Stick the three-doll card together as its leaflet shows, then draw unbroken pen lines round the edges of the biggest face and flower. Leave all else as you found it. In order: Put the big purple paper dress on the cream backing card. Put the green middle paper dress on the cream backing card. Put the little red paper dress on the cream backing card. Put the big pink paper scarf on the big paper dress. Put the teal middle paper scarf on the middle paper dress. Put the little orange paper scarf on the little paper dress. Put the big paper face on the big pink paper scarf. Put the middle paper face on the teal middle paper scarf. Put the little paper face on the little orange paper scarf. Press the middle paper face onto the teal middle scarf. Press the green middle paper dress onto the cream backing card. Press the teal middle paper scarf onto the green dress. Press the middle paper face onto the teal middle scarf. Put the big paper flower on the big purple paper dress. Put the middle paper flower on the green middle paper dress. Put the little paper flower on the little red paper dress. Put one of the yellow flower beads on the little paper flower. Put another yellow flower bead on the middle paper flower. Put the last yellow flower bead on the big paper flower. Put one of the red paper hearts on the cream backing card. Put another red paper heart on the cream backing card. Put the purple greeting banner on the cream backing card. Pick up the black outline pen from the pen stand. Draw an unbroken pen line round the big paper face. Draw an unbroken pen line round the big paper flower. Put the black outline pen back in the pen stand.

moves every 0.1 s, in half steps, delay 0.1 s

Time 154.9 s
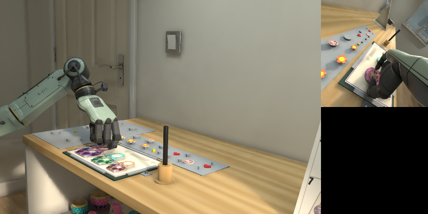C510 R457578515500600500567500426022t522527629i523586630m508552589r487548580e364565508

hold
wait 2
Rt500503500i500497500
Rt500505500i500495500
hold
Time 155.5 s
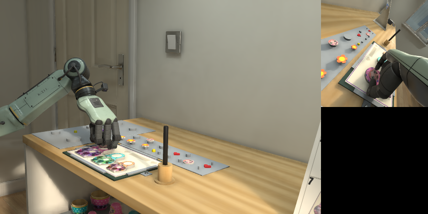C510 R457578515500600500567500426019t522530629i523583630m508552589r487548580e364565508

Ri500496500
Rt500499500i500499500
Rt500500499i500497499m500500497r500500497
Rm500500496r500500496
Rt500502499i500496499m500500496
Rm500500496r500500497
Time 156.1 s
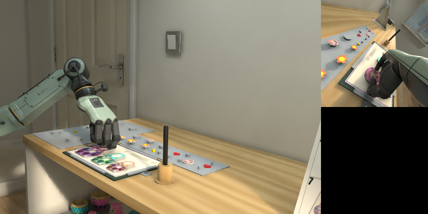C510 R457578515500600500567500426018t522530629i523581630m508552586r487549576e364565508

Rm500500496r500500497
Rm500500496r500500497
Rr500501497
hold
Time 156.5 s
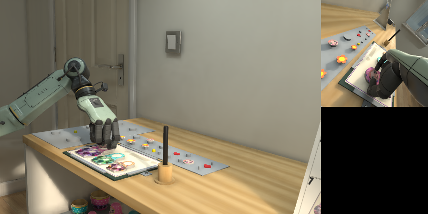C510 R457578515500600500567500426017t522530629i523581631m508553581r487549573e364565508

hold
R500498500
hold
R499498502
hold
R500496500
hold
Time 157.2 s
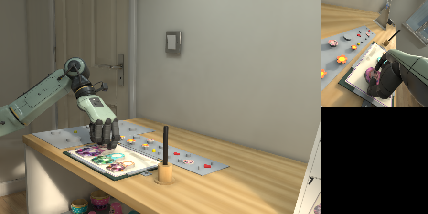C510 R457578515500600500567500426017t522530629i523582631m508553580r487550571e365565508

hold
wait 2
R499498502t500504499i501494498m500501499r500501499
R498494504t500505498i501493497m500501497r500501498
R501494503t500506498r500501497
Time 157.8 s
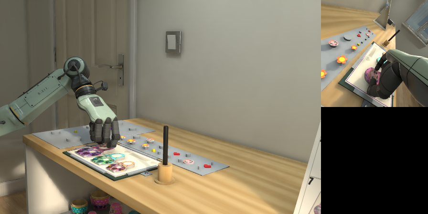C510 R457577515500600500567500426018t522530629i523581631m508553579r487550570e365565508

R502496501i501493497m500500497r500501498
Rr500501498
R500500500
R500504500
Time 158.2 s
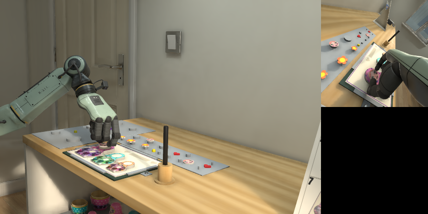C510 R457577515500600500567500426018t522530629i523581631m508553576r487552568e365565508

hold
R500504500
hold
R500502500
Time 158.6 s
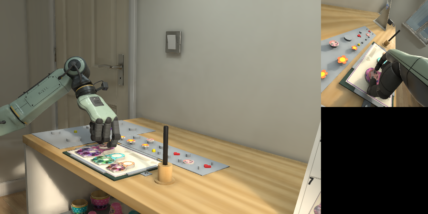C510 R457578515500600500567500426018t522530629i523581631m508553576r487552567e365565508

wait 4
R500502500
hold
hold
hold
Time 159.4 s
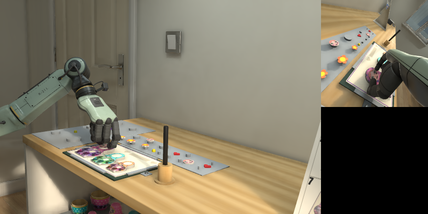C510 R457578515500600500567500426018t522530629i523581631m508553576r487552567e365565508

hold
hold
hold
hold
R501502498
hold
R498502499
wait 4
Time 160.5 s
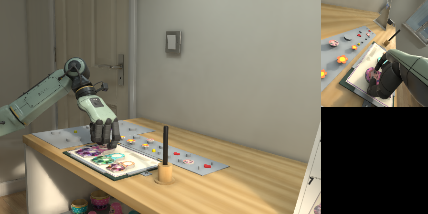C510 R457578515500600500567500426018t522530629i523581631m508554576r487552567e365565508

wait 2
Rt500504499i501494498m500501499
Rt500503499i501495498m500501500
R500500500m500500502r500499502
Rt500502500i501496499m500499504r500499503
Rm500499505r500499504
R500498500t500501499i500497499m500499504r500499504
Rm500499504r500499504
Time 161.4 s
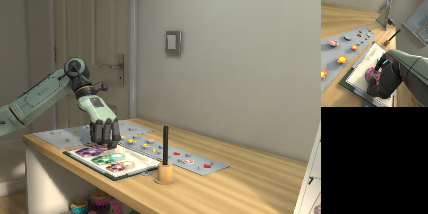C510 R457578515500600500567500426018t522530629i523581631m508553580r487550571e365565508

Rt500501499i500498499m500500503r500499503
Rm500500503r500499502
Rr500500502
R500498500m500500502r500500502
hold
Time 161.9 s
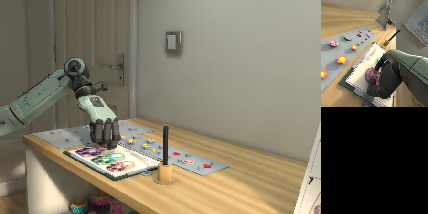C510 R457578515500600500567500426017t522530629i523581631m508552586r487549576e365565508

hold
Rm500500501
hold
hold
Rr500500501
R500500500
R500502500
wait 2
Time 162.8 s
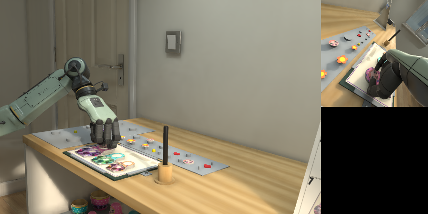C510 R457578515500600500567500426018t522529629i523581631m508552587r487549577e365565508

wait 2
Ri500499500
Rt500499500i500499500
Ri500501500
hold
Rt500499500i500502500
Rt500497500i499504500m500500501r500500501
Rt500498500m500500502r500500502
Rm500500502
Rm500500502r500499501
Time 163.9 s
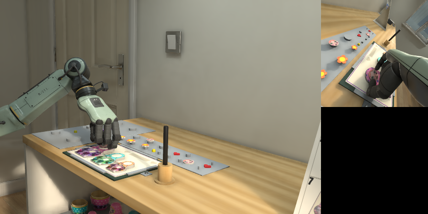C510 R457578515500600500567500426023t522527629i522586631m508552588r487549579e365565508

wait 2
R500498500
R500496500
R498494499
R500492500
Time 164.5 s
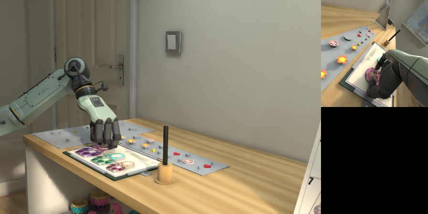C510 R457578515500600500567500426023t522527629i522586631m508552590r487548579e365565508

R500490500
R502490501500498500500
R504490500
R510492498500494500500
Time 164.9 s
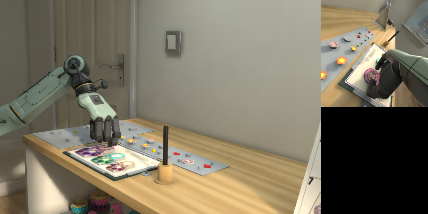C510 R457576515500600500567500426023t522527629i522586631m508552590r487548579e366564508

R516496494500490500500
R524498492500484500500
R533500487500480500500
R538502485500476500500
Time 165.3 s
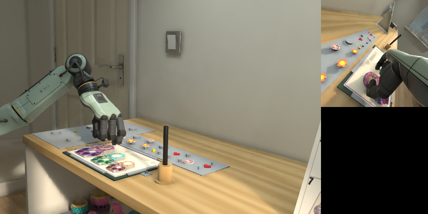C510 R462575514500600500574500433023t522527629i522586631m508552590r487548579e368563507

R543500485500474500500
R545498486501472498500
R545498486501472498500
R543498485501472498500
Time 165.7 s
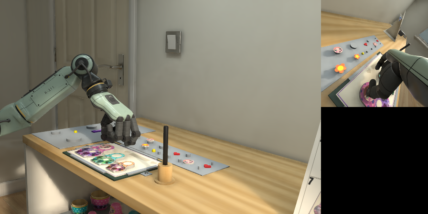C510 R471575510499600499586500450023t522527629i522586631m508552590r487548579e373562504

R545498484501472498500
R545498484501472498500
R543498485501472498500
R543498485501472498500
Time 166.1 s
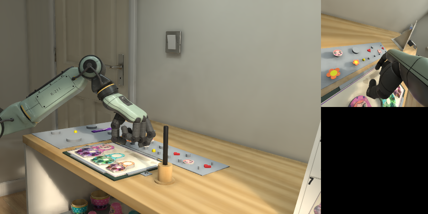C510 R482575507499600499595501469023t522527629i522586631m508552590r487548579e378559500

R545500486501472498500
R545500484501472498500
R545500484501472498500
R546500487501472498500
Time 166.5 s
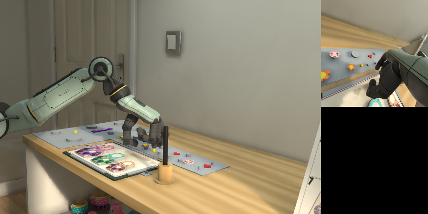C510 R492575503499600499600501491023t522527629i522586631m508552590r487548579e385554496

R546498487501472498500
R545498486501472498500
R545498484501472498500
R544498483501472498500
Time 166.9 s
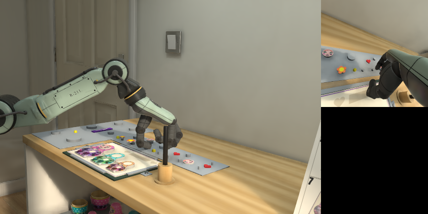C510 R502575500499600499599501513023t522527629i522586631m508552590r487548579e394547491

R543500485501472498500
R543500485500472500500
R545500484500472500500
R545500484501474498500
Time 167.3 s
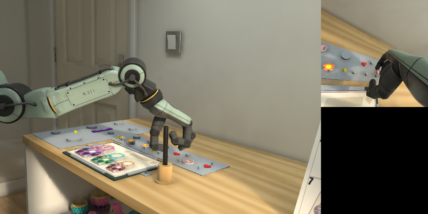C510 R512575497499600499594501534023t522527629i522586631m508552590r487548579e404535487

R541500484501476498500
R533502487501478498500
R528506489499482497500
R517512493499490497500
